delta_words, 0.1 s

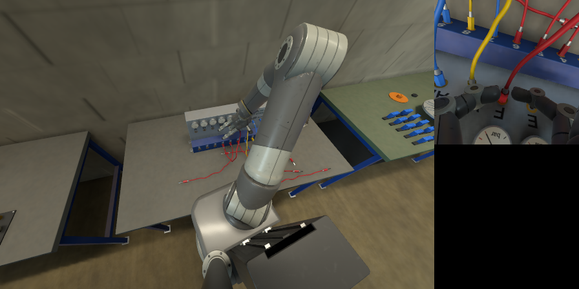R 141 735 625, -2 94 35, -90 13 -41, 15, tips 0 -21 157, 30 125 157, 0 17 160, -30 124 157. Base. Head -24 56. Camera 1698, 0 83 55, 100 0 0

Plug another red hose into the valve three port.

R up 9 near 4 tipaway 0 close 1t500501501i500500500m500500500r500500500 B500500500
